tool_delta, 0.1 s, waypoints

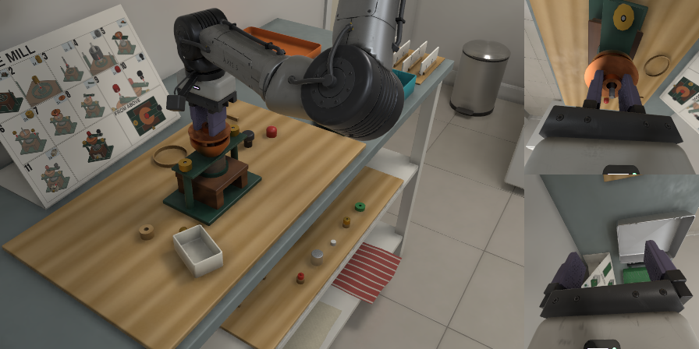R -496 301 600, 0 100 0, 85 0 -53, 94. L -100 503 821, 0 100 0, -82 0 57, 27. Base. Camera 1526, 0 60 80, 100 0 0

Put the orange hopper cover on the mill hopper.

R500500501 L500500504500500500490 B500500500
